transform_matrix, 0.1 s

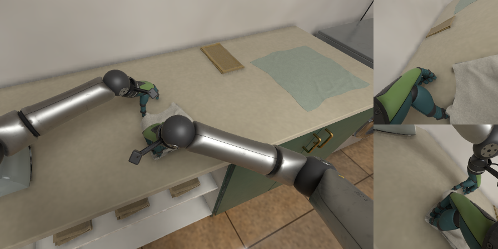R 456 98 17, 0 0 -100, 77 64 0, 0, tips 16 36 126, 21 51 126, 4 50 126, -12 47 122, -28 49 110. L 668 147 17, 6 -2 -100, -94 35 -6, 85, tips 15 3 125, 21 -97 125, 4 -97 126, -13 -98 121, -28 -97 106. Camera 127 0 547, 64 0 -77, 1 -100 0
right matrix: -0.635 0.772 -0.002 0.456 0.772 0.635 -0.003 0.098 -0.001 -0.004 -1.000 0.017; gripper: 0.000; thumb: 0.016 0.036 0.126; index: 0.021 0.051 0.126; middle: 0.004 0.050 0.126; ring: -0.012 0.047 0.122; little: -0.028 0.049 0.110
left matrix: -0.346 -0.936 0.062 0.668 -0.938 0.345 -0.018 0.147 -0.005 -0.064 -0.998 0.017; gripper: 0.085; thumb: 0.015 0.003 0.125; index: 0.021 -0.097 0.125; middle: 0.004 -0.097 0.126; ring: -0.013 -0.098 0.121; little: -0.028 -0.097 0.106

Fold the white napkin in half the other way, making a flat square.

right matrix: -0.635 0.772 -0.004 0.457 0.772 0.635 -0.004 0.098 -0.001 -0.005 -1.000 0.021; thumb: 0.017 0.056 0.119; index: 0.020 0.041 0.122; middle: 0.004 0.044 0.123
left matrix: -0.346 -0.936 0.064 0.669 -0.938 0.345 -0.019 0.147 -0.005 -0.067 -0.998 0.016; thumb: 0.016 0.003 0.124; ring: -0.012 -0.098 0.121; little: -0.027 -0.098 0.106
